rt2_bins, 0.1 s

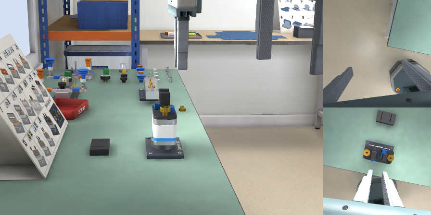R 585 -65 220, -1 -1 -100, -27 -96 1, 24. L 622 404 307, 0 0 -100, 0 -100 0, 128. Base. Camera 1124 1062 439, -39 -89 -26, -92 40 1

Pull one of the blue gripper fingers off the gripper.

0 130 130 122 127 128 127 206 128 128 128 128 128 128 0 128 128 128
